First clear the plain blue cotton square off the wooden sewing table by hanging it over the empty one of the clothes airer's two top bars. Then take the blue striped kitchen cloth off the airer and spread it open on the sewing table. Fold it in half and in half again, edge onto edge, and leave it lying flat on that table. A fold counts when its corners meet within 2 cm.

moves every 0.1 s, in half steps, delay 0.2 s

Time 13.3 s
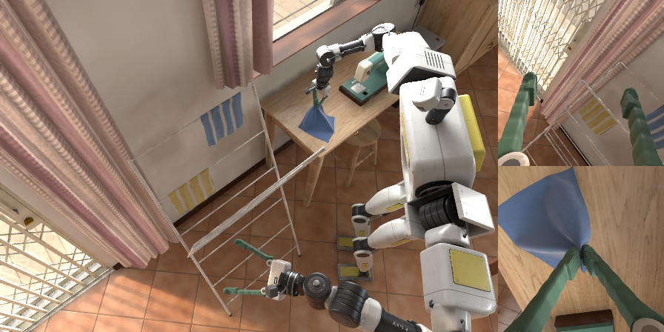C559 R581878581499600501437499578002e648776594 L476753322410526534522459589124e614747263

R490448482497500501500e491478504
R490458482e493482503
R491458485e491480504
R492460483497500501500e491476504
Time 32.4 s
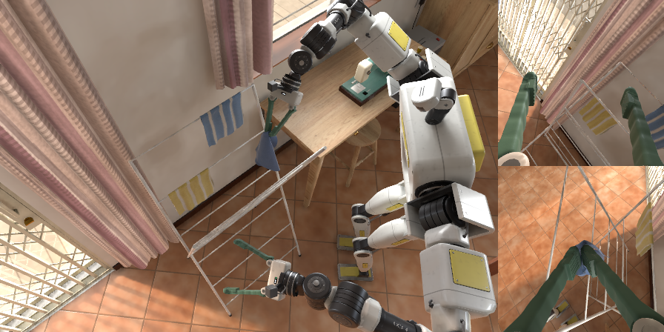C559 R508745431462574444421506561002e580700535 L476754322410526535522459589124e613747263

hold
hold
hold
hold
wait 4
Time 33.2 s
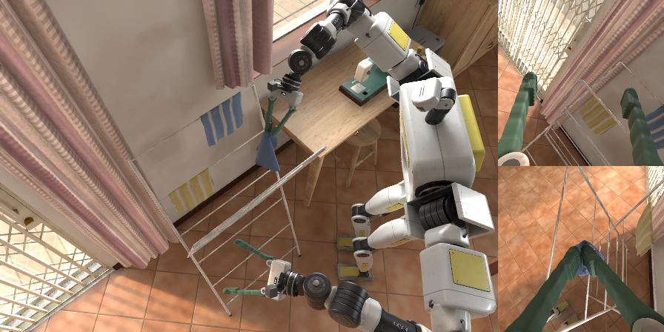C559 R508745431462574444421506561002e580700535 L476754322410526535522459589124e613747263

hold
hold
hold
hold
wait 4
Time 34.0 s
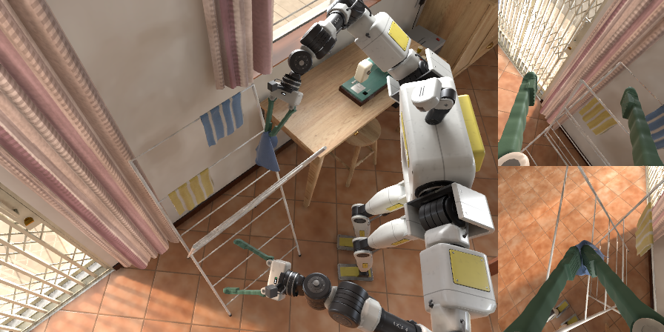C559 R508745431462574444421506561002e580700535 L476754322410526535522459589124e613747263

hold
hold
hold
hold
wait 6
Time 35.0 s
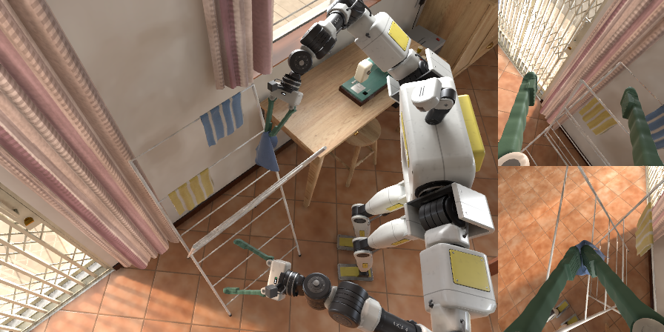C559 R508745431462574444421506561002e580700535 L476754322410526535522459589124e613747263

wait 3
R514508481e501494494
R532518461
R544522445
R550522439
R550526439
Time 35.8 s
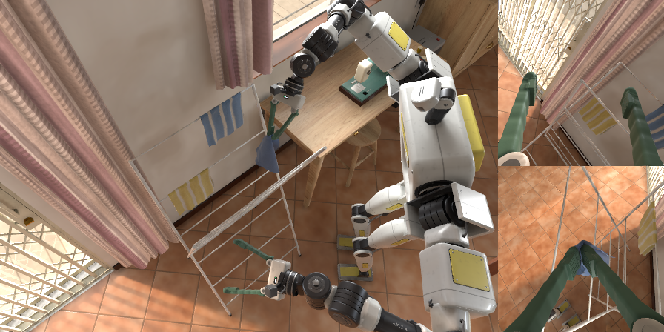C559 R512747426462573444421506561002e579700533 L476754322410526535522459589124e613747263

R549528441
R544530445e490498468
R543530447e490498463
R541532450e488502462
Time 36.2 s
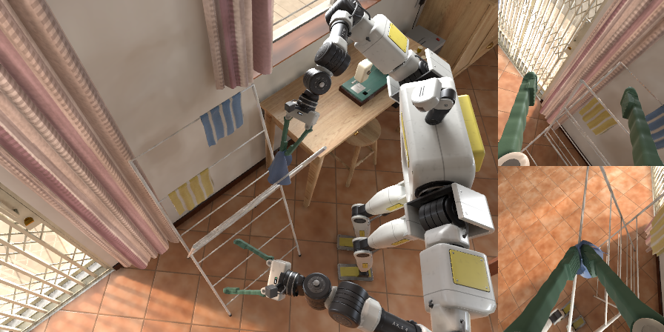C559 R523753413462574444421505561002e576699525 L476754322410526535522459589124e613747263

R539536453e488504466
R535538456
R533540459
R531542463498500499500
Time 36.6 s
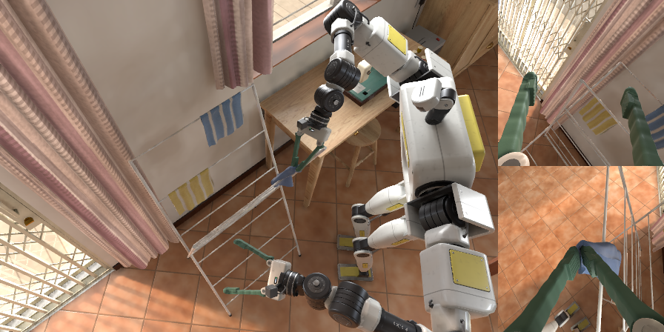C559 R532760402462574444421505561002e574700517 L476754322410526534522459589124e613747263

R528542466
R524542473
R519542477e490512475
R517548480e490514475
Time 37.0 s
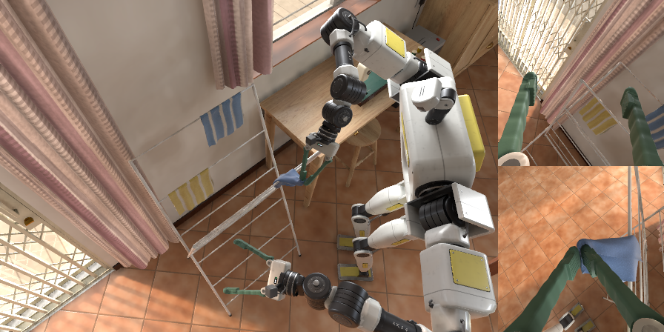C559 R538769394462573444421506561002e571703510 L476754322410526534522459589124e613747263

R512550484
R506550494
R499544502
R498528503
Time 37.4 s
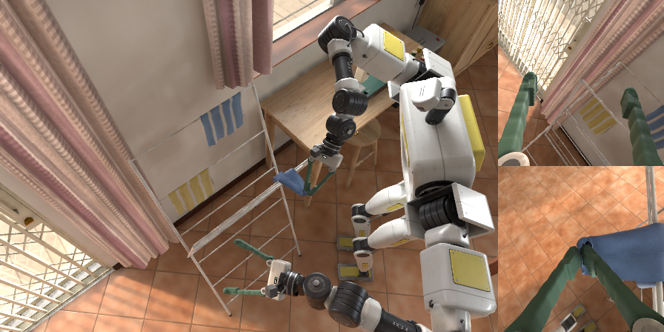C559 R541780390462573444421506561002e568708506 L476754322410526535522459589124e613747263

hold
hold
hold
hold
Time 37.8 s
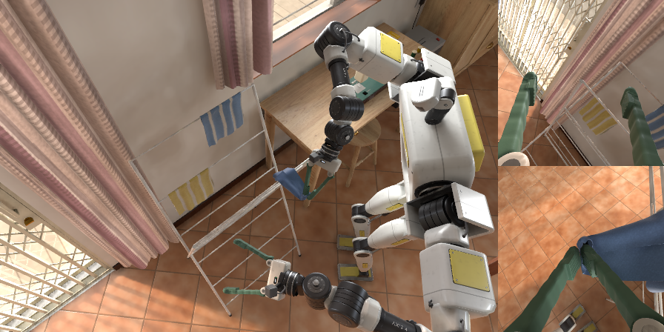C559 R541785390462573444421506561002e566710506 L476754322410526535522459589124e613747263

hold
hold
hold
hold
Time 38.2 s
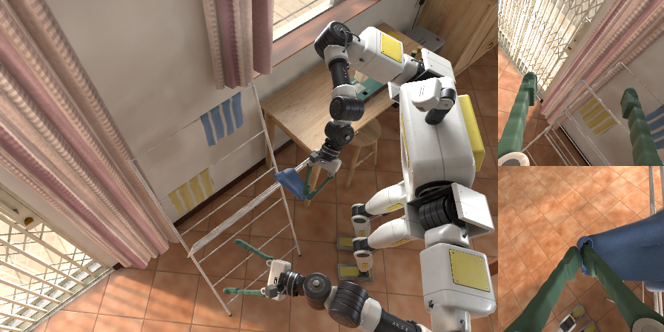C559 R541785390462573444421506561002e566710506 L476754322410526535522459589124e613747263

hold
hold
hold
hold
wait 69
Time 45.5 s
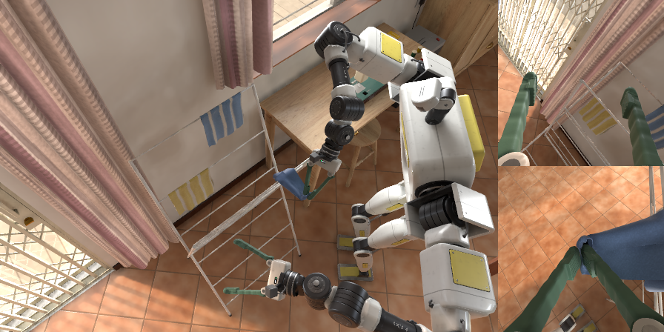C559 R541785390462573444421506561002e567710506 L476754322410526535522459589124e613747263

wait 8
R500500500500500500516
hold
hold
hold
hold
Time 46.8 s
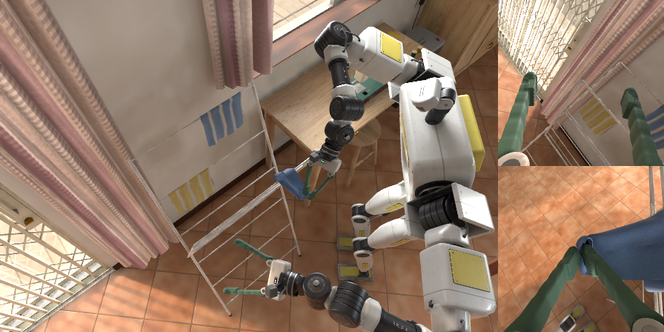C559 R541785390462573444421506561013e566710506 L476754322410526535522459589124e613747263

hold
R500500500500500500528
hold
hold
